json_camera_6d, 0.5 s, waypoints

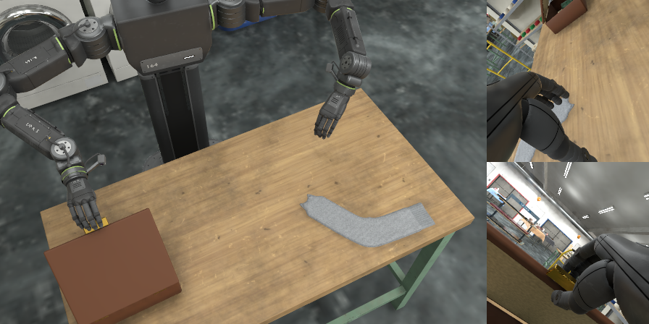R -361 149 1200, 32 92 23, 30 13 -95, 20, tips 13 24 104, 18 56 106, 4 56 106, -11 56 102, -23 56 92. L 254 -117 1486, 3 59 81, 64 -63 44, 79, tips 13 7 104, 18 -85 105, 3 -85 105, -11 -86 102, -23 -84 88. Base. Camera 1309, -3 -59 -81
{"right": {"position": [-0.361, 0.149, 1.200], "rotation": [0.900, -0.367, 0.233, 0.297, 0.129, -0.946], "gripper": 0.020, "thumb": [0.013, 0.024, 0.104], "index": [0.018, 0.056, 0.106], "middle": [0.004, 0.056, 0.106], "ring": [-0.011, 0.056, 0.102], "little": [-0.023, 0.056, 0.092]}, "left": {"position": [0.254, -0.117, 1.486], "rotation": [-0.771, -0.499, 0.395, 0.636, -0.635, 0.439], "gripper": 0.079, "thumb": [0.013, 0.007, 0.104], "index": [0.018, -0.085, 0.105], "middle": [0.003, -0.085, 0.105], "ring": [-0.011, -0.086, 0.102], "little": [-0.023, -0.084, 0.088]}, "base": [0.000, 0.000, 0.000]}

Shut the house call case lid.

{"right": {"position": [-0.379, 0.154, 1.275], "rotation": [0.899, -0.370, 0.235, 0.268, 0.040, -0.963], "gripper": 0.020, "thumb": [0.013, 0.023, 0.105], "index": [0.018, 0.055, 0.105], "middle": [0.004, 0.055, 0.106], "ring": [-0.011, 0.056, 0.102], "little": [-0.023, 0.057, 0.092]}, "left": {"position": [0.254, -0.117, 1.486], "rotation": [-0.771, -0.499, 0.395, 0.636, -0.635, 0.439], "gripper": 0.079, "thumb": [0.013, 0.006, 0.104], "index": [0.018, -0.085, 0.105], "middle": [0.003, -0.084, 0.105], "ring": [-0.011, -0.085, 0.102], "little": [-0.024, -0.085, 0.088]}, "base": [0.000, 0.000, 0.000]}
